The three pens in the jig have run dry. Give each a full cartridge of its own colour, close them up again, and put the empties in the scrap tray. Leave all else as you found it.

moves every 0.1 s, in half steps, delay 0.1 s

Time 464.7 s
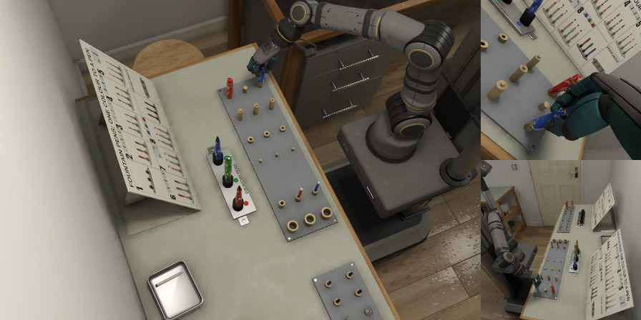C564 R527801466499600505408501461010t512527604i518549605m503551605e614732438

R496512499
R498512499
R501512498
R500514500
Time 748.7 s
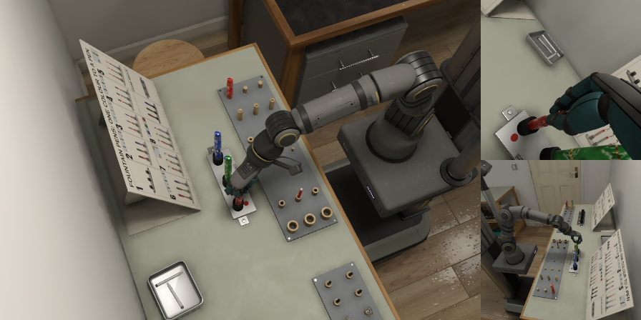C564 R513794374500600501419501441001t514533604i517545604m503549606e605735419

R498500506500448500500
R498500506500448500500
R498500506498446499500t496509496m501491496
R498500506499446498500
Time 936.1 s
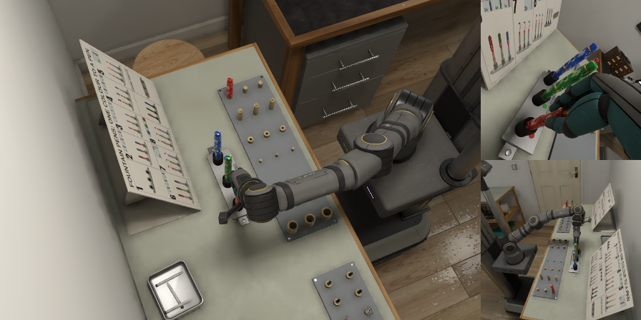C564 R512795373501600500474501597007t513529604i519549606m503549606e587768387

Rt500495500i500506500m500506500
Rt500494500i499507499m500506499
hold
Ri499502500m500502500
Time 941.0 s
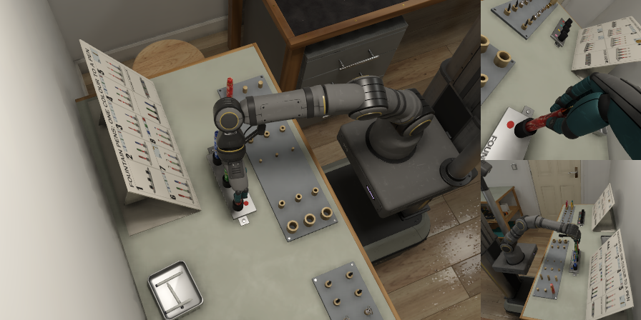C564 R511795374499600501516501401005t513530604i517548605m503546605e581750414

R499498502500534500500
R499498502500558500500t501513496
R502498501500578500500
R502498501500592500500
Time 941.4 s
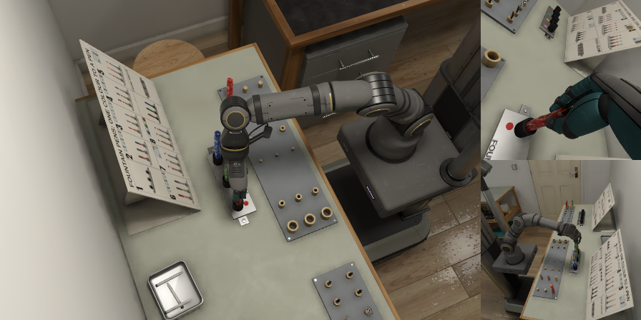C564 R511795374500600501497501400004t512530604i518548605m503545605e584747414

R500498500500598500500
R500498500500600500500
R500498500500602500500
R500498500499602502500e566476495
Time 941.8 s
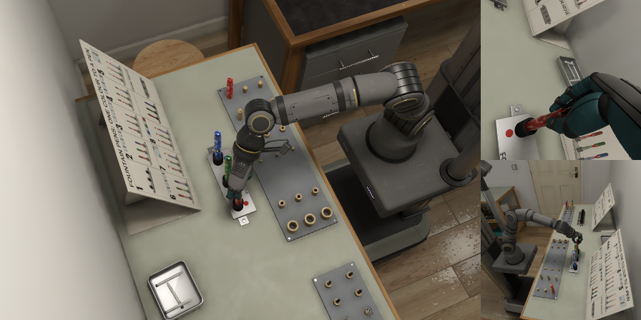C564 R512795374501600501447501415004t512530604i518548605m503545605e597739415

R500498500501602502500
R500498500501600502500
R500500500500600500500
R498500499500600500500
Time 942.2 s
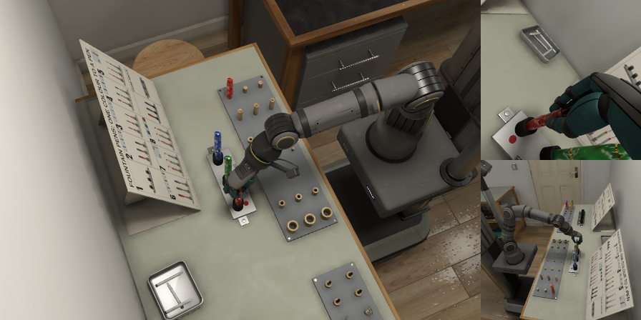C564 R512795374501600501410502456004t512530604i518548605m503546606e606736414

R498498499501602502500e530532415
R498498499501602502500
R500498500503604503500
R498498499502602501500t503512496
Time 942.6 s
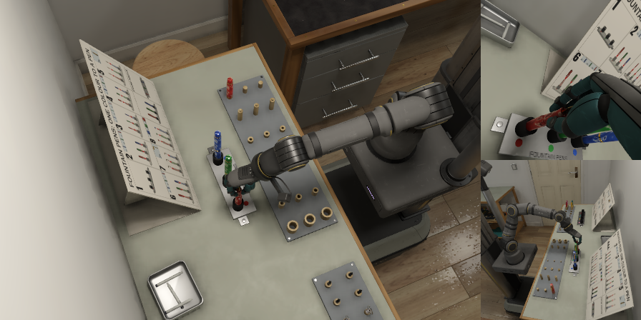C564 R512795374502600500400502509004t512530604i518548605m503546605e611740403

R499498498502602501500
R498498499502602501500
R498500499502602501500
R498500499502602501500
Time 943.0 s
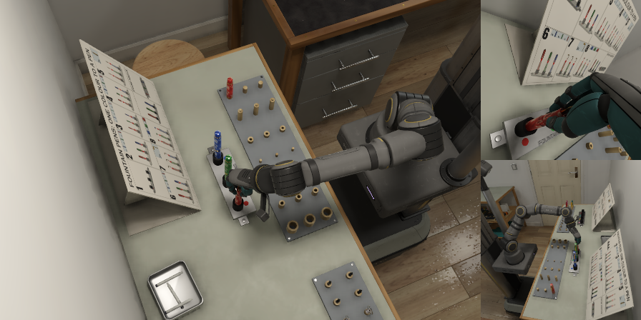C564 R512794373502600500420502560004t513530604i518548605m503546606e608750389

R499500502502600501500
R499500502500586500500
R499500502501568498500
R501500502501544498500
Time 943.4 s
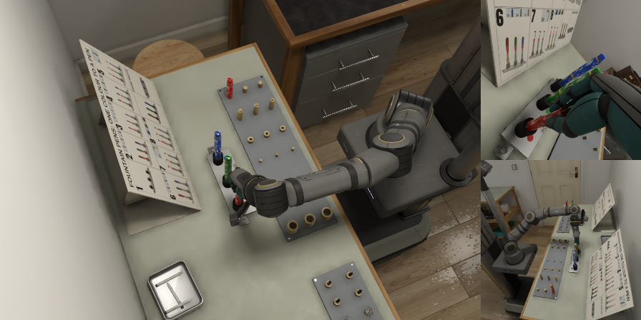C564 R512794373501600500460501592004t513530604i518548605m503546606e595762385

hold
hold
R499498502
hold
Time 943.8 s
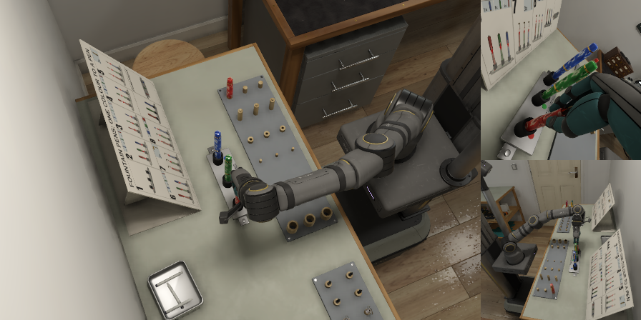C564 R512795373501600500474500596004t513530604i518548605m503545605e587767386

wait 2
Rt501509497i499493497m500496498
Rt500503499i500498499m500499499
R499500504t500499500i500501500m500501500
Rt500499500i500501500m500502500
Rt500498500i500502500m500502500
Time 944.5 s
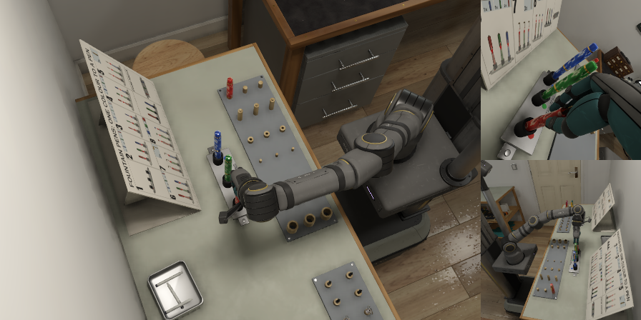C564 R512795373501600500474501596006t513529604i519549605m503546605e587767387

Rt500498500i500502500m500503500
Rt500495500i500505500m500507500
Rt500493500i499506500m500509500
Rt500496500i499504500
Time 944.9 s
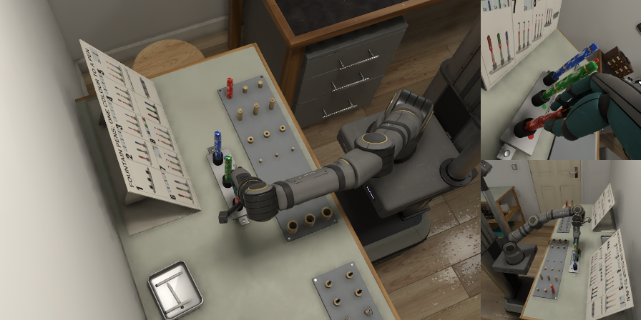C564 R512795373501600500474501596014t513525604i519553605m503551605e587767387

hold
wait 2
R500500500500496500500
R498500499500480500500
R498500499500460500500
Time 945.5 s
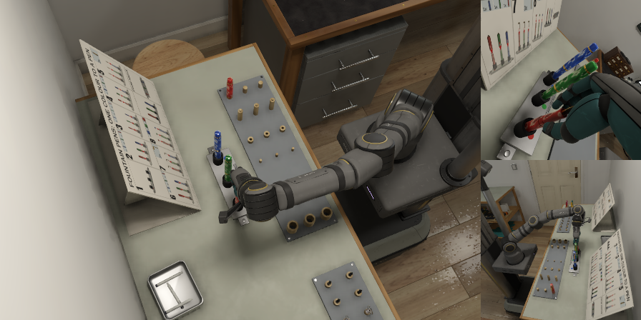C564 R512795373501600500473501596022t513522604i518556605m503557605e587767387

R498498501498430499500
R499498502500406500500e609426498
R501500502499388502500
R504500501499380502500
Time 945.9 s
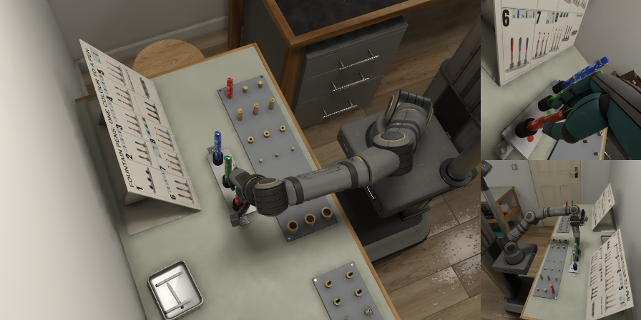C564 R511795373502600500446502584022t513522604i518556605m503557605e598760385

R504502501499376502500
R502502501500374500500
R502504501500376500500
R501502502500376500500
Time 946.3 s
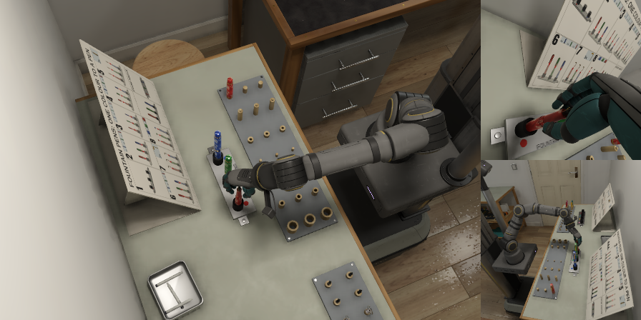C564 R512795373502600500406502533022t513522604i518556605m503557605e610745394

R501500502498376501500
R499496502498376501500
R499492504497376503500
R497492503497376503500
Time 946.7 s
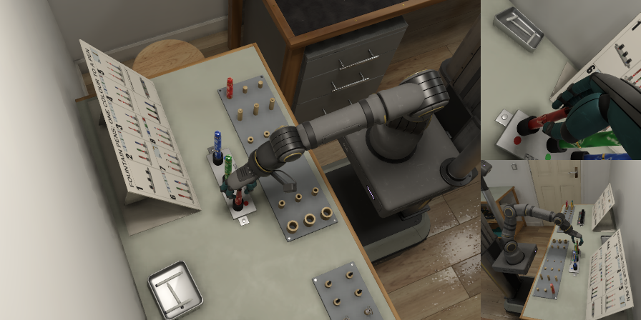C564 R512796374502600502406503467022t513522604i518556605m503557605e607737411

R495492503495376503500e433522513
R495494503496376501500
R496496501496374499500
R498496501496376499500
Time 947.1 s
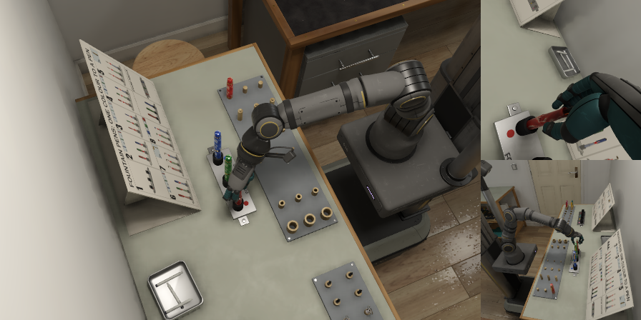C564 R512795374500600503446503416022t513522604i518556605m503557605e598739415

R498498501496392499500
R499498504497414497500
R499500504497446497500
hold
